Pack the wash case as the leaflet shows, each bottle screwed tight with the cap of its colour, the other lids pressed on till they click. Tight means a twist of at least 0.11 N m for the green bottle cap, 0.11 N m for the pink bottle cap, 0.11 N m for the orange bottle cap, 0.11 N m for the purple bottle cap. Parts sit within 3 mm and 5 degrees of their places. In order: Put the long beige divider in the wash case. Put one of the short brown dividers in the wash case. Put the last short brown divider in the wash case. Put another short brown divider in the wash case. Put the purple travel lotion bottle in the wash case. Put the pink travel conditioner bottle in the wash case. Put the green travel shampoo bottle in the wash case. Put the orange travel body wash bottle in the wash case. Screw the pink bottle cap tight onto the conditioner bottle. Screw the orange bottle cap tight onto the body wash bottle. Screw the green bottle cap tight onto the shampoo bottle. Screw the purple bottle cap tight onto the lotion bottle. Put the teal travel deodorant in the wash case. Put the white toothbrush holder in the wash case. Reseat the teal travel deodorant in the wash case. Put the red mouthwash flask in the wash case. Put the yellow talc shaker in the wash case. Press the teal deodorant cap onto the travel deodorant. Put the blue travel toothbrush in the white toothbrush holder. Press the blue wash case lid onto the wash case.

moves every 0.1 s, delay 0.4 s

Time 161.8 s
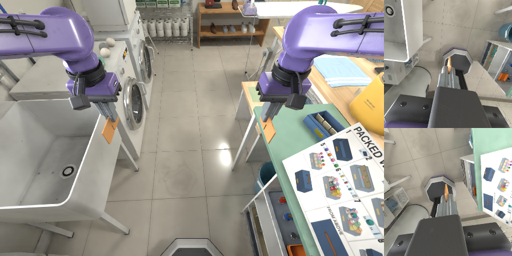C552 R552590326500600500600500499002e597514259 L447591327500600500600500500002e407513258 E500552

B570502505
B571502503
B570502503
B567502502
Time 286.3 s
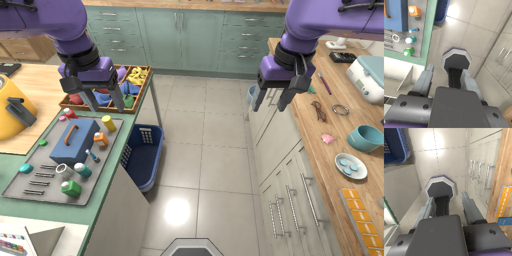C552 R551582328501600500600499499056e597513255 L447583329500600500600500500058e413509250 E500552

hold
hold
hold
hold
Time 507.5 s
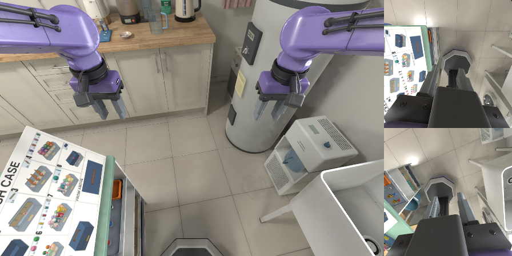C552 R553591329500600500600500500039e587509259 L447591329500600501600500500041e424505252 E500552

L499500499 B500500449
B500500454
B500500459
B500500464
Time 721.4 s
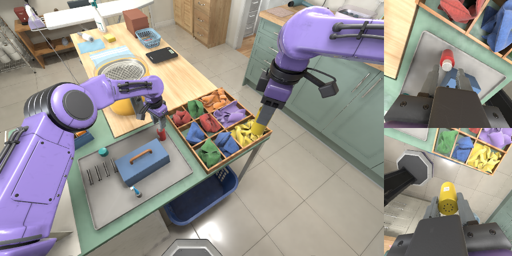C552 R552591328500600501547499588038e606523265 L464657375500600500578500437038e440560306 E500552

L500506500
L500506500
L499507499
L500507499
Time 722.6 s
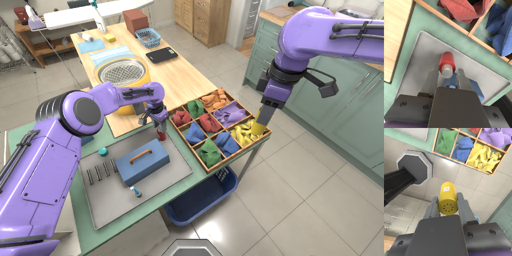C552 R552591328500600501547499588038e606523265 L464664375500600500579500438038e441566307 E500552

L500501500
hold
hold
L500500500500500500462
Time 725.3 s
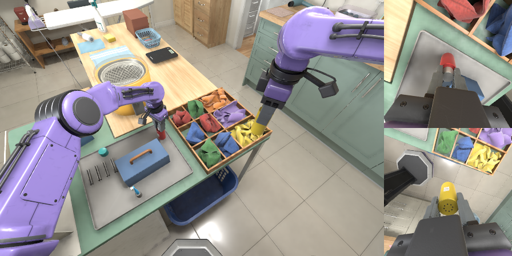C552 R552591328500600501547499588038e606523265 L464663375500600500579500438023e441565307 E500552

L501477499
L501476500
L501475500e495486497
L500474500
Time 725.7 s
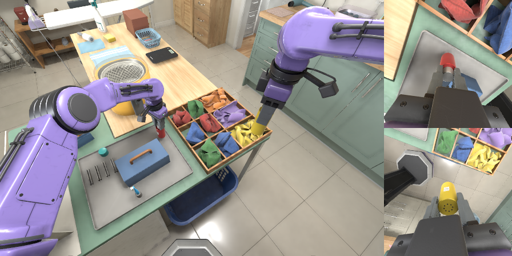C552 R552591328500600501547499588038e606523265 L464659375500600500579500438023e441563306 E500552

L500473499
L499473499
L500473500
L500473500
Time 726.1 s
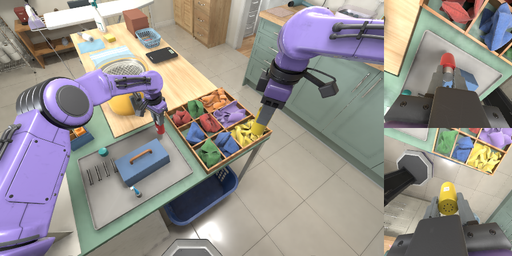C552 R552591328500600501547499588038e606523265 L464651375500600500579500438023e440557305 E500552

L499473499
L498474497500498500500
L497476494500497500500
L496478491500495500500
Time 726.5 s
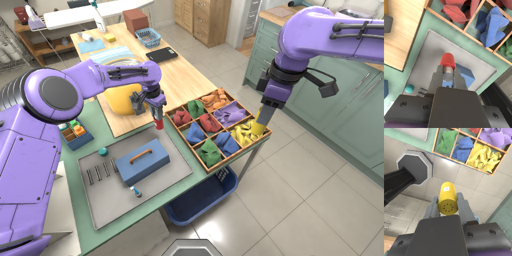C552 R552591328500600501547499588038e606523265 L464642375500600500579500438023e438551304 E500552

L496479490500494500500
L496479489500493500500
L496479487499494500500
L495478486499494500500
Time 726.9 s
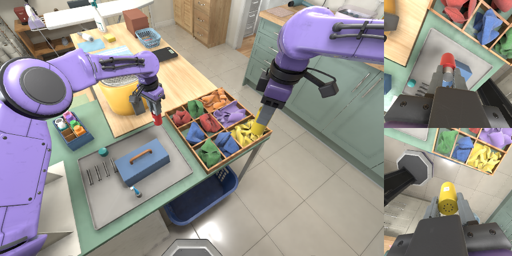C552 R552591328500600501547499588038e606523265 L463633374500600501580500440023e437546301 E500552

L495478486499493500500
L494478486500493500500
L495478486500493500500
L495478487500493500500
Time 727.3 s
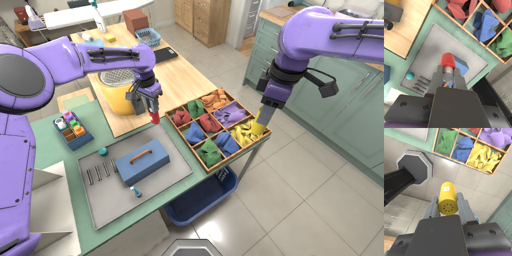C552 R552591328500600501547499588038e606523265 L462626370500600501584500446023e435539298 E500552

L495478487499493500500e493484487
L495478487499493500500e493485487
L496477487500494500500e494485486
L496478486500494501500e496485485
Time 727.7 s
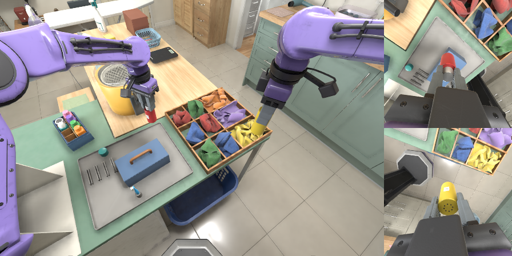C552 R552591328500600501547499588038e606523265 L460619365500600501589500454023e433531293 E500552

L495478486500494501500e496485484
L495480484500493500500
L494482483499493500500
L493485482499493500500
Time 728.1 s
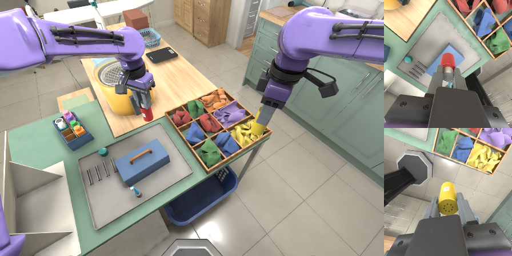C552 R552591328500600500547499588038e606523265 L459611361500600501592500461023e431526288 E500552

L492487481499493500500
L492488480500493500500
L492489478500493500500
L492488478500492500500
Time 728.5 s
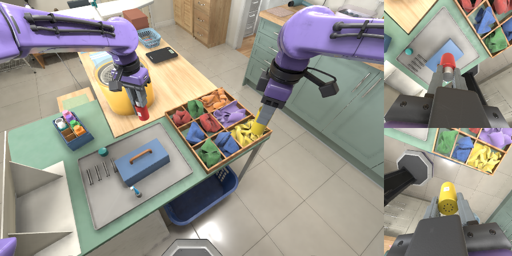C552 R552590328500600501547499588038e606523265 L457604356500600500595500469023e429520283 E500552

L492489478500492500500
L492489478500492500500
L492490478499493500500
L492490478499493500500
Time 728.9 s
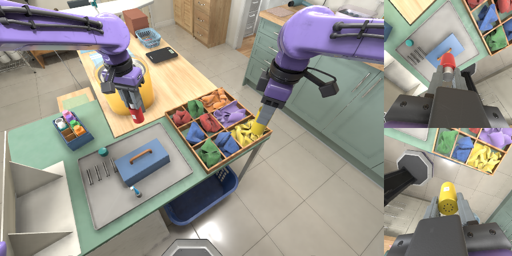C552 R552590328500600500547499588038e606523265 L454600349500600501597500477023e427515276 E500552

L492490478499493500500
L493490478500493500500
L492489478500493500500
L492490479500493500500
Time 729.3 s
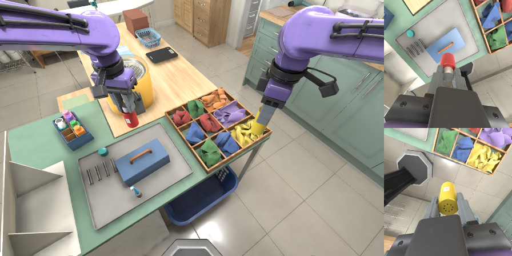C552 R552590328500600501547499588038e606523265 L451596341500600501599500486023e426511268 E500552

L493490482500494500500
L494492485499495500500e492497486
L496494489e489499490
L498496493500498500500e491501495
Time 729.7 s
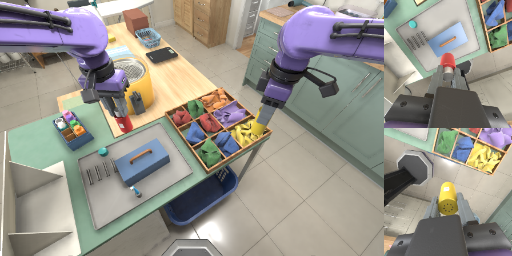C552 R552590328500600501547499588038e606523265 L449593334500600501600500494023e424507260 E500552

L499498497
hold
hold
hold
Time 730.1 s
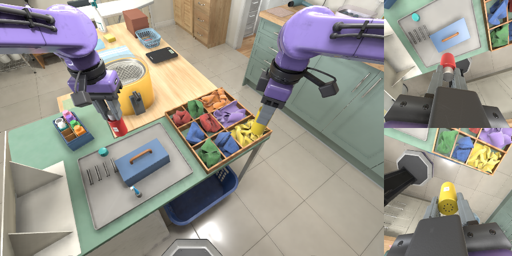C552 R552590329500600501547499588038e606523265 L447591329500600500600500500023e422506255 E500552

B500500501
B500500505
B500500510
B500500516
B500500521
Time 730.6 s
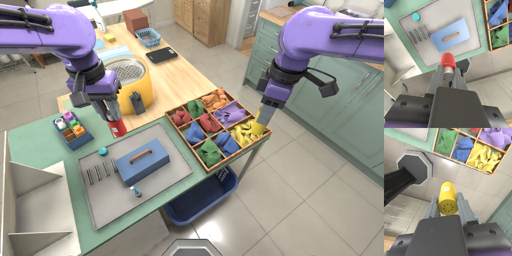C552 R552590328500600501547499588038e606523265 L447590328500600501600500500023e421506254 E500552

R499499500 B500500526
B500500531
L499500499 B500500536
B500500540
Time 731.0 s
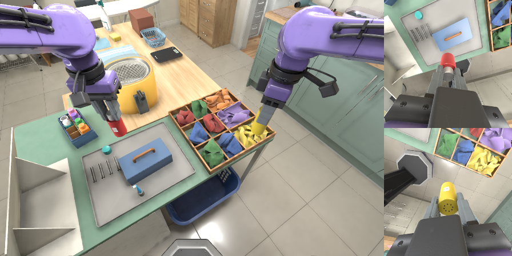C552 R552590328500600501547499588038e606523264 L447590328500600501600500500023e421506254 E500552

B500500545
R499500500 B500500550
B500500554
B500500558
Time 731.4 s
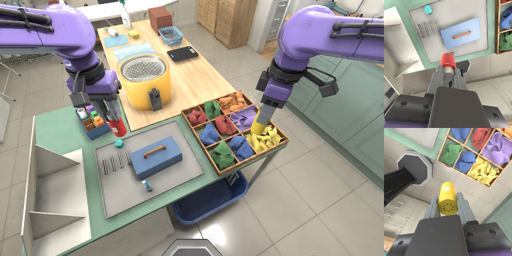C552 R552590329500600501547499588038e606523263 L446590328500600501600500500023e421506255 E500552

B500500562
Le497501501 B500500566
L499499499 B500500569
R499499499 B500500572
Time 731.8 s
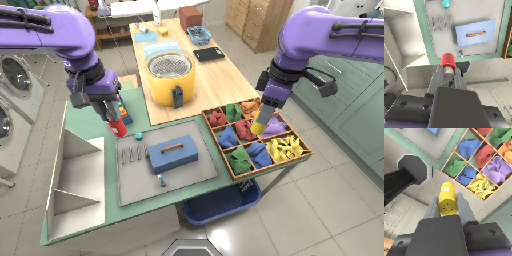C552 R552590329500600501547499588038e606523263 L446590328500600501600500500023e421506255 E500552

B500500575
B500500578
B500500581
B500500583
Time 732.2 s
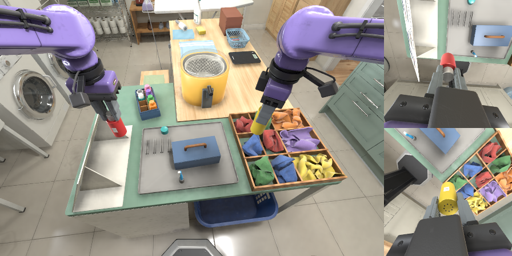C552 R552590329500600501547499588038e607523262 L446590328500600501600500500023e421506256 E500552

B500500585
B500500586
B500500587
B500500588
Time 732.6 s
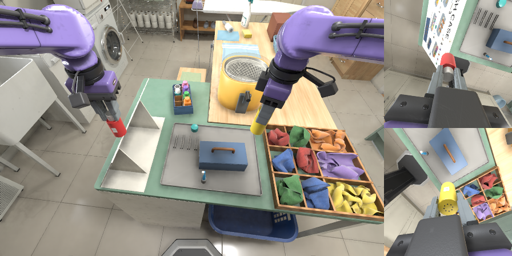C552 R552590329500600500547499588038e607523262 L446590328500600501600500500023e421506256 E500552

B500500589
B500500589
B500500589
B500500589
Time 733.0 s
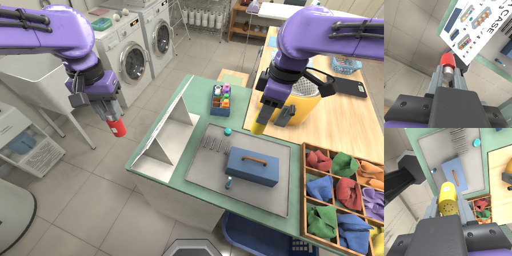C552 R552590329500600500547499588038e607523262 L446590328500600501600500500023e421506256 E500552

B500500588
B500500587
B500500586
B500500584
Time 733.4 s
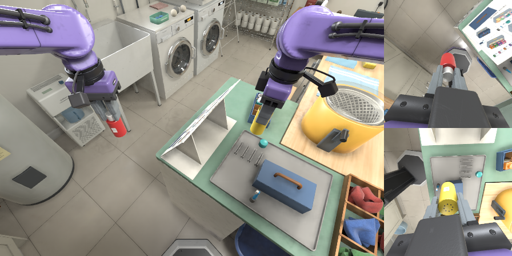C552 R552590329500600500547499588038e607523262 L446590328500600501600500500023e421506256 E500552

B500500582
B500500580
B500500577
B500500574
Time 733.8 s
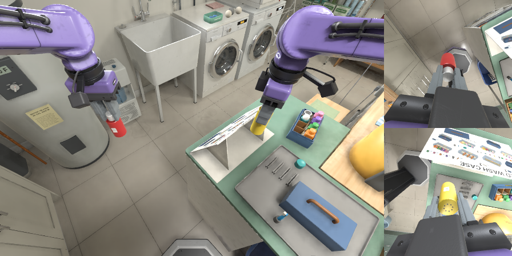C552 R552590329500600500547499588038e607523262 L446590328500600501600500500023e421506256 E500552

B500500571
B500500568
B500500564
B500500560
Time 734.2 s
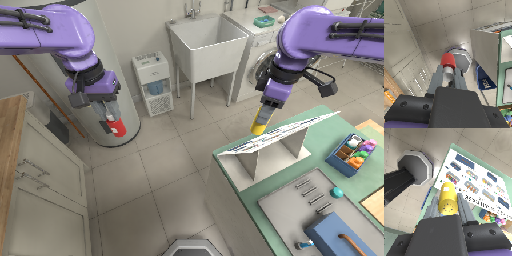C552 R552590329500600500547499588038e607523262 L446590328500600501600500500023e421506256 E500552

B500500556
B500500552
B500500548
L501500500 B500500543
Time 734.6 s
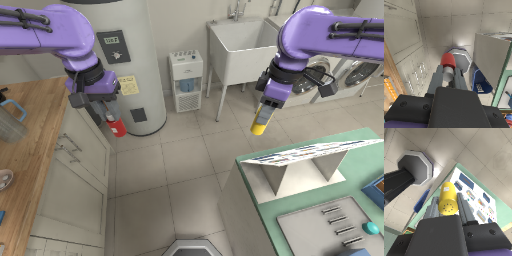C552 R552590329500600501547499588038e607523263 L446590328500600501600500500023e421506255 E500552

R501500500 B500500538
B500500533
B500500529
B500500524
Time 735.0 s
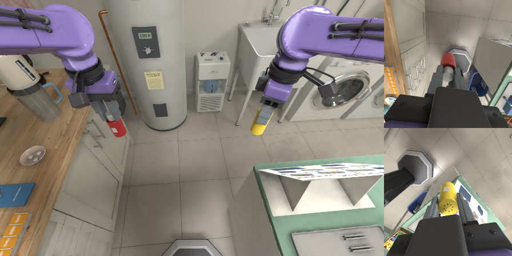C552 R552590329500600501547499588038e606523263 L446590328500600501600500500023e420506255 E500552

R501499499 B500500518
L501499500 B500500513
B500500508
B501500503
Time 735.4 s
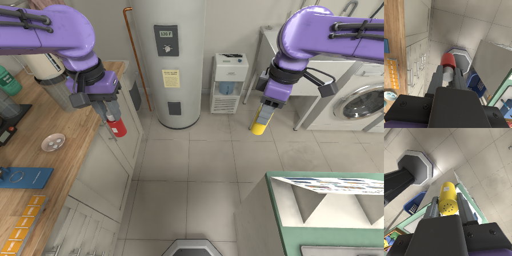C552 R552590329500600501547499588038e606523264 L446591328500600501600500500023e420506255 E500552

B505500500
B513500499
B521500499
B529500499
